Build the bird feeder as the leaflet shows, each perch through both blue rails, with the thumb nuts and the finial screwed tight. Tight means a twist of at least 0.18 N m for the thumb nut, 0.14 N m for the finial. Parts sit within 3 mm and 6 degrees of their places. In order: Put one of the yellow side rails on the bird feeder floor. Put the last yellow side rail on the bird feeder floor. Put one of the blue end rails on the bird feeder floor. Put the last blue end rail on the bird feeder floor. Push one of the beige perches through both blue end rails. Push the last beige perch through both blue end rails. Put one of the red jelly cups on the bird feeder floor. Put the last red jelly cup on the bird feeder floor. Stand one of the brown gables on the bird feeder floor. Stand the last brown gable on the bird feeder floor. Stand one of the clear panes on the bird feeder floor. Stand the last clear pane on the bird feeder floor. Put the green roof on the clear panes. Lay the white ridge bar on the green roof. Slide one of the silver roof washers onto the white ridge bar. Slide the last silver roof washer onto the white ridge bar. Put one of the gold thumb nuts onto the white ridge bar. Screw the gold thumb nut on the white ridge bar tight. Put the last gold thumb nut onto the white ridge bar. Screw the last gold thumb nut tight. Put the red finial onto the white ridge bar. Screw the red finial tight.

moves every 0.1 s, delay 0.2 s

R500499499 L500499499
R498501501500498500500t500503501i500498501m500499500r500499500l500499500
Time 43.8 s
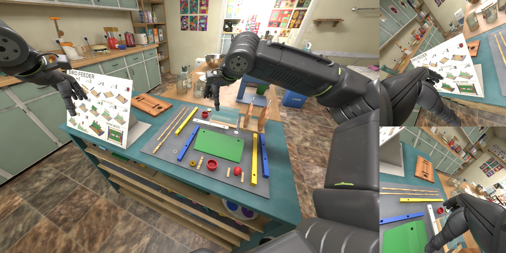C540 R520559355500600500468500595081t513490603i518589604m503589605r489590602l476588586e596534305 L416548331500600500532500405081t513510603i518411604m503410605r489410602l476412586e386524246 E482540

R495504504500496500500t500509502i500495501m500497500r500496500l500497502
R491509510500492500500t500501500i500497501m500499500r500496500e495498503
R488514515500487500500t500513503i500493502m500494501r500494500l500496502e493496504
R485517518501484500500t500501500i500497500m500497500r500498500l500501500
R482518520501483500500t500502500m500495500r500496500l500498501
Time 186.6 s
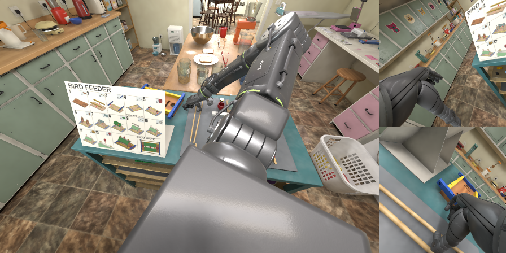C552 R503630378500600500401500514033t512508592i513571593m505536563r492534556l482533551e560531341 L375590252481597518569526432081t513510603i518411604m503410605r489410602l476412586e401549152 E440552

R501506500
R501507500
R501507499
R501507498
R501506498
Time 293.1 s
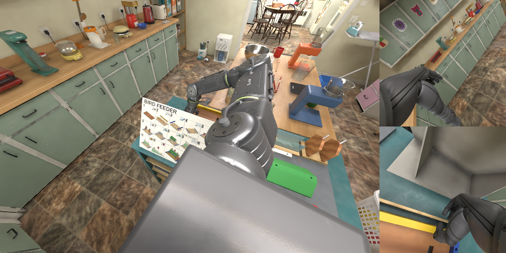C552 R508647380531590531436544437009t514524591i514555591m506536562r492534555l483533550e555555347 L375591251481597518569526432081t513510603i518411604m503410605r489410602l476412586e401549151 E440552

R530498485498516505500
R533499484497517505500e522484487
R533498484498518505500
R533499484498518505500
R533499483497518505500
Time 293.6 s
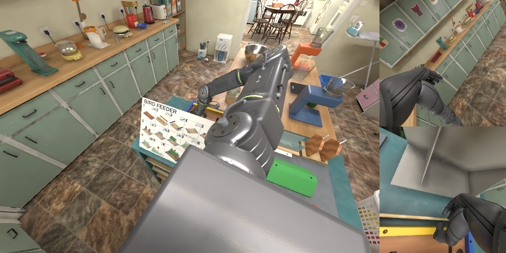C552 R519646374531593521421537452009t514524591i514555591m506536562r492534555l483533550e563548342 L375590251481597518569526432081t513510603i518411604m503410605r489410602l476412586e401549151 E440552

R533499483497517505500
R532497484497517505500
R532496485498517505500
R532496485498517505500
R533498484498517505500
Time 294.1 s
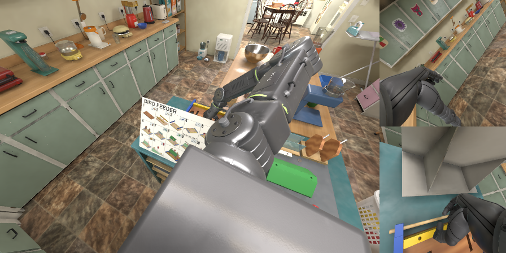C552 R533645367528596509408529474009t514524591i514555591m506536562r492534555l483533550e571541336 L375590252481597518569526432081t513510603i518411604m503410605r489410602l476412586e401549151 E440552

R532501483499516505500
R531505481500515505500
R529507480500515506500
R529507481501515506500e527511465
R529507481501514506500
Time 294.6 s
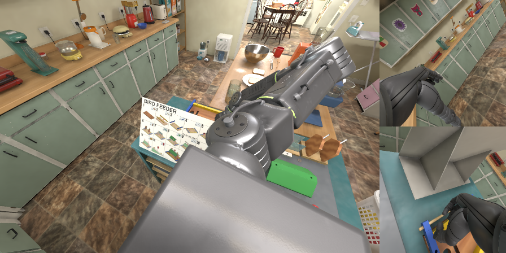C552 R547646359521598502402521498009t514524591i514555591m506536562r492534555l483533550e581538326 L375590252482597518569526432081t513510603i518411604m503410605r489410602l476412586e401549152 E440552

R530508482501514506500e527520457
R529508482501514506500
R529508482501514506500
R528506481501514506500
R529505480501514506500
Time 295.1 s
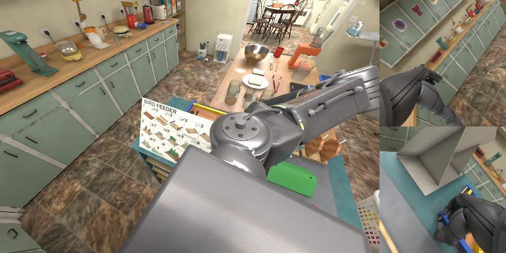C552 R559650352512599499403512520009t514524591i514555591m506536562r492534555l483533550e592545309 L374591252482597518568526432081t513510603i518411604m503410605r489410602l476412586e401550152 E440552

R529506480501514506500
R528507481502514506500
R524507484501512505500e505512470
R518505487501509504500e502504484
R511503493
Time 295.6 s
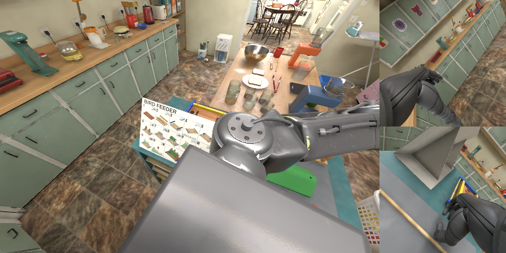C552 R572653344502600500409502541009t514524591i514555591m506536562r492534555l483533550e598553291 L374591252481597518569526432081t513510603i518411604m503410605r489410602l476412586e401549152 E440552

R505501497
hold
hold
hold
hold
hold
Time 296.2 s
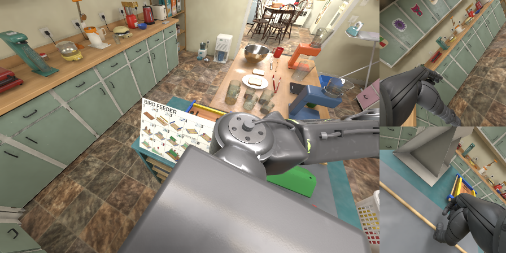C552 R575655342500600500411500546009t514524591i514555591m506536562r492534555l483533550e598555287 L374591252481597518569526432081t513510603i518411604m503410605r489410602l476412586e401550152 E440552

hold
R499500500
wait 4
R499500500 B500500499
R497500502 B499500497
R494500503500499500500 B498500495
R491499505500498500500 B497501493
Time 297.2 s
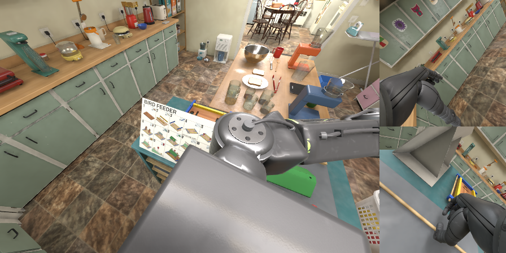C552 R575655342500600500411500546009t514524591i514555591m506536562r492534555l483533550e598555287 L374591252481597518569526432081t513510603i518411604m503410605r489410602l476412586e401550152 E440552

R489499506500498500500 B497501491
R486499508500497500500 B496501489
R483500509500497500500 B495501487
R480500511500496500500 B495501486
R478499511500496500500 B495501484
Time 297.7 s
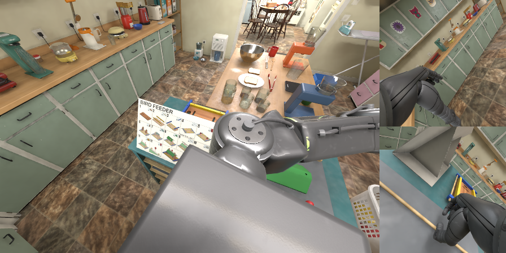C552 R571655344500600500410500544009t514524591i514555591m506536562r492534555l483533550e598555290 L374591252481597518569526432081t513510603i518411604m503410605r489410602l476412586e401550152 E440552

R476499513500496500500 B494501482
R474499513500496500500e494499523 B493501481
R472500513501495500500 B492502480
R470500514501495500500 B492502479
R468499514500495501500 B492502478
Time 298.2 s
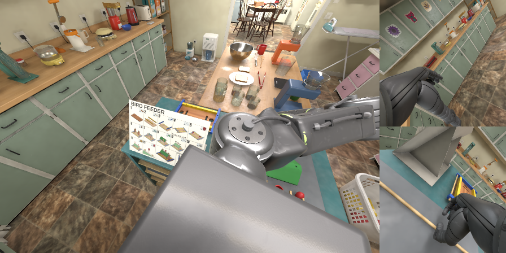C552 R561655350500600500408500538009t514524591i514555591m506536562r492534555l483533550e596554298 L375591252481597518569526432081t513510603i518411604m503410605r489410602l476412586e401550152 E440552

R467499514500494501500e488499530 B492502477
R465499514500494500500 B492502476
R465499513500494500500 B492501476
R464499512500494500500 B491502476
R464499512500494500500 B491502476
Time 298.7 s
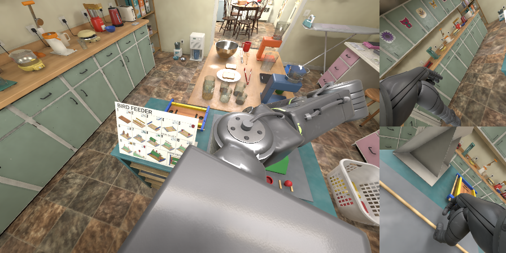C552 R546654356500600500405500530009t514524591i514555591m506536562r492534555l483533550e591553311 L374590252481597518569526432081t513510603i518411604m503410605r489410602l476412586e401549152 E440552

R464499511501494500500 B491502476
R464499510501494500500 B491502476
R464499510500494501500 B492502476
R465499508500494501500 B492501477
R466499508500495500500 B492501478
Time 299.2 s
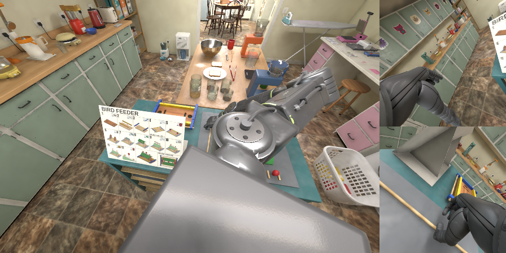C552 R530654362501600500402501521009t514524591i514555591m506536562r492534555l483533550e583553324 L374590252481597518569526432081t513510603i518411604m503410605r489410602l476412586e401549152 E440552

R468499507501495500500 B492502479
R470499506501495500500 B493502481
R471499504500495500500 B494501482
R473499504500496500500 B494501483
R475499504500497500500 B494501484
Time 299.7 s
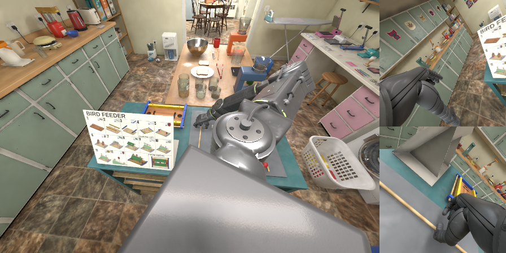C552 R515654366500600500401500513009t514524591i514555591m506536562r492534555l483533550e574554333 L375590252481597518569526432081t513510603i518411604m503410605r489410602l476412586e401549151 E440552

R478499503500497501500 B495501486
R481499501500497501500 B496501488
R484499501500497500500 B496501490
R487499501501498500500 B497501492
R490499500501498500500 B498501494
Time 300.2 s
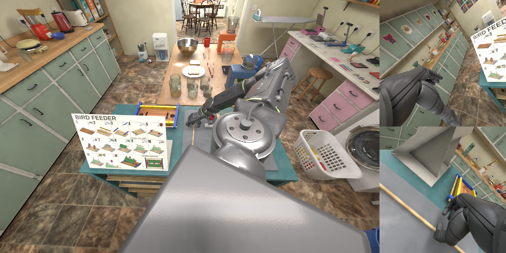C552 R504654367500600499400500507009t514524591i514555591m506536562r492534555l483533550e567555339 L375590252481597518569526432081t513510603i518411604m503410605r489410602l476412586e401549151 E440552

R493499500 B499500496
R496499499 B499500498
hold
hold
hold
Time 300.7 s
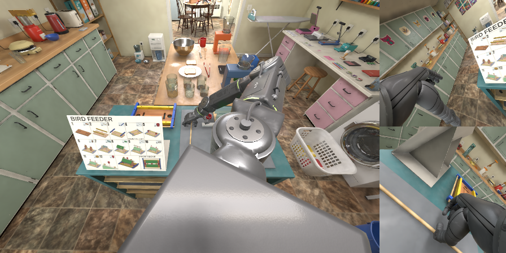C552 R500654368500600500400500504009t514524591i514555591m506536562r492534555l483533550e564555342 L375590252481597518569526432081t513510603i518411604m503410605r489410602l476412586e401549152 E440552

R500499499
hold
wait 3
L501501498
Re503503498 L501504498e500505500
R500498499e505506497 L500508499e500509501
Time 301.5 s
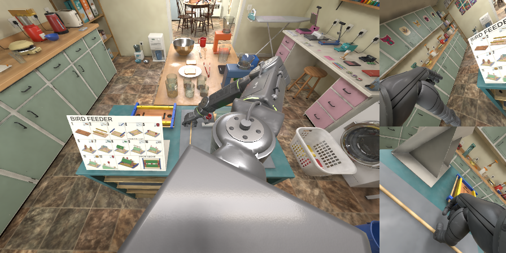C552 R500654368500600500400500504009t514524591i514555591m506536562r492534555l483533550e564555342 L375590252481597518569526432081t513510603i518411604m503410605r489410602l476412586e401549151 E440552

Re508508495 L500512499e500513501
Re509510495 L500514499e500515501
Re509512494 L501517499e500518500
Re510513494 L501519498e499520500
Re510513494 L501522498e499522500
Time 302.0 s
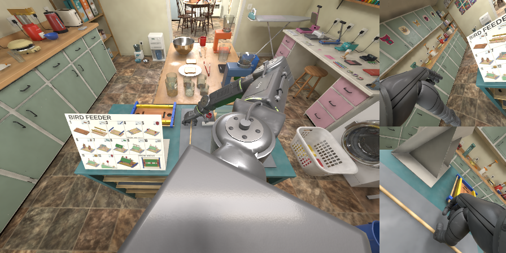C552 R499650368500600500400500505009t514524591i514555591m506536562r492534555l483533550e566554340 L375591252482597518569526432081t513510603i518411604m503410605r489410602l476412586e401550151 E440552

Re510514494 L500524498e499523500
Re509514493 L500525499e499524500
Re508514493 L500523499e499522500
Re507513494 L501520499e499520500
Re506513494 L501518499e500518501
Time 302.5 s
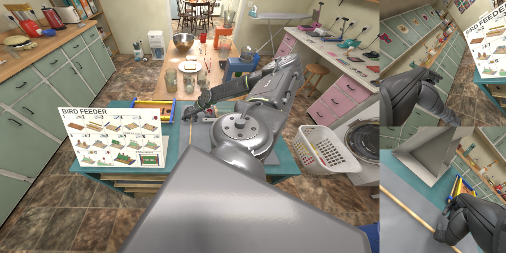C552 R500641368500600500400500505009t514524591i514555591m506536562r492534555l483533550e570551337 L375591251482597518569526432081t513510603i518411604m503410605r489410602l476412586e401550151 E440552

Re506513494 L501519499e500519501
Re506515494 L501521499e499521500
Re507517493 L501521498e500522500
R501500499e508519492 L500519498e500523500
Re507518493 L500516498e500520500
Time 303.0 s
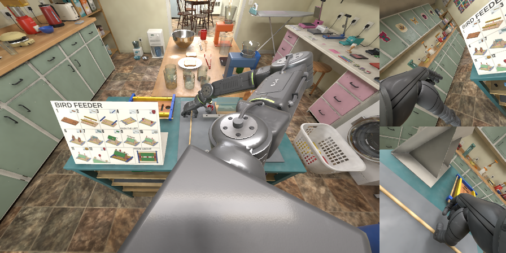C552 R499632368500600500400500505009t514524591i514555591m506536562r492534555l483533550e574548334 L375592252481597518569526432081t513510603i518411604m503410605r489410602l476412586e401550152 E440552

Re505514495 L500513499e500516500
Re502509497 L501510499e499510500
L501507499
L501503499
hold
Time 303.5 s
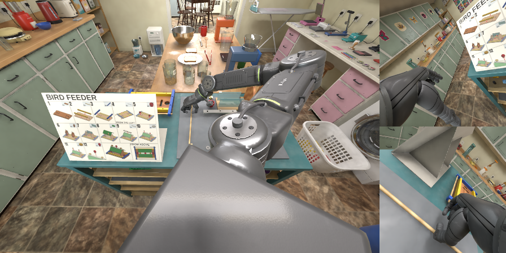C552 R500623368500600500400500504009t514524591i514555591m506536562r492534555l483533550e577545331 L375590252481597518569526432081t513510603i518411604m503410605r489410602l476412586e401549152 E440552

hold
R501502499
R502505498
R502509497
R502511496
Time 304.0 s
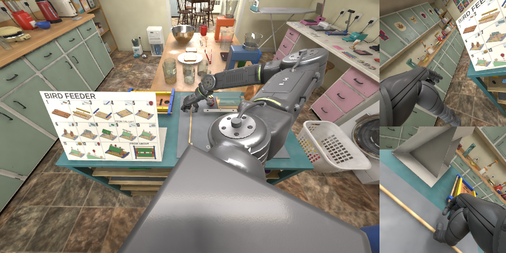C552 R500622368500600500400500504009t514524591i514555591m506536562r492534555l483533550e577544331 L375590252481597518569526432081t513510603i518411604m503410605r489410602l476412586e401548152 E440552

R503512496500501500500
R504513497
R504514496
R503514497
R501512497
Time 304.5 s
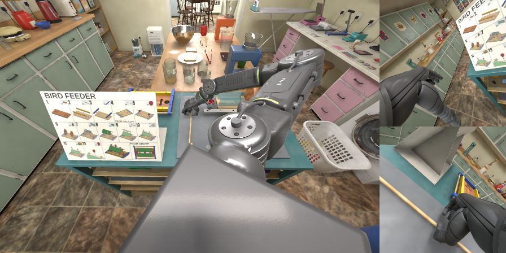C552 R501628367500600500400500505009t514524591i514555591m506536562r492534555l483533550e576545332 L375590252481597518569526432081t513510603i518411604m503410605r489410602l476412586e401548152 E440552

R500510498
R500509498
R501508498
R501505498
hold
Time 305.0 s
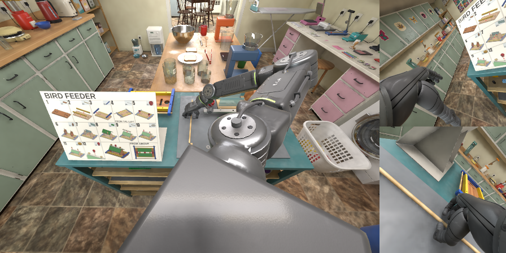C552 R501633366500600500400500505009t514524591i514555591m506536562r492534555l483533550e575547333 L375590252481597518569526432081t513510603i518411604m503410605r489410602l476412586e401548152 E440552

hold
R500500499
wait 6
R500500500t500503500i500497500
Rt500505500i501495500
hold
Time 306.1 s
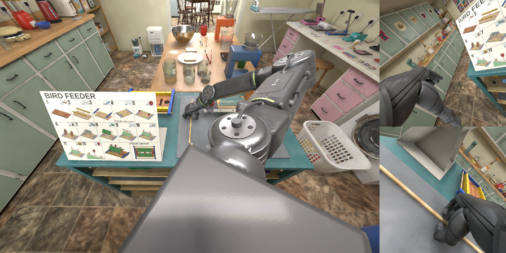C552 R501634366500600500400500505009t514524591i515555591m506536562r492534555l483533550e574547334 L375590252481597518569526432081t513510603i518411604m503410605r489410602l476412586e401548152 E440552

Ri501495500
Ri500495500
R501499499t500501500
Rt500502500i500495500
Rt500504500i500500501
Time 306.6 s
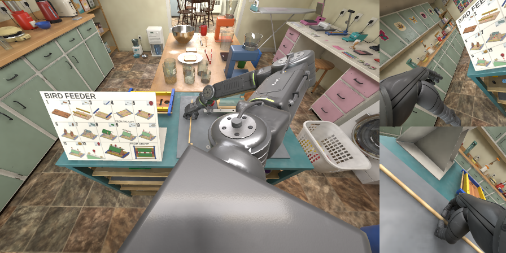C552 R501634367500600500400500505001t515529591i515548591m506536562r492534555l483533550e574547334 L375590252481597518569526432081t513510603i518411604m503410605r489410602l476412586e401548152 E440552

Rt500501499i500498499
Rt501503497i501497497m500500498r500500498l500500498
Rm500500497
Rt501505498i501495498r500500497l500500498
Rt500504499m500500497l500500498
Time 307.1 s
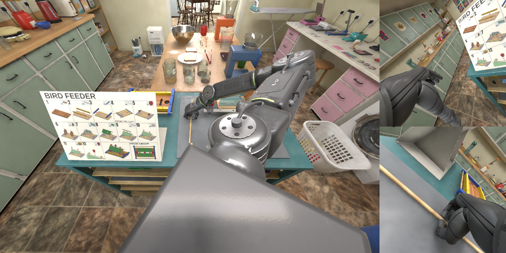C552 R501634367500600500400500505000t515529590i516546591m506536561r492534554l483533549e574547334 L375590252481597518569526432081t513510603i518411604m503410605r489410602l476412586e401548152 E440552

Rm500500497r500500498
Rr500500498l500500498
Rm500500497r500500498
hold
Rr500501498l500501499
hold
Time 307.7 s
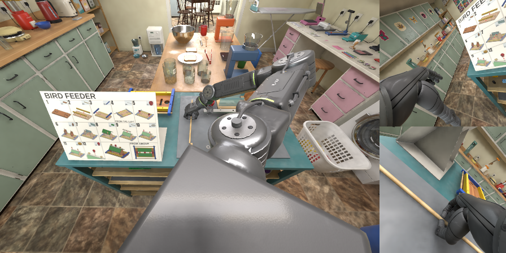C552 R501634367500600500400500505000t515530590i516545592m506537556r492534550l482533546e574547334 L375590252481597518569526432081t513510603i518411604m503410605r489410602l476412586e401548152 E440552

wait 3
Rm500501499r499501499l500500499
hold
hold
R501498500
R501497500
R500494500
R500492499
R500490499
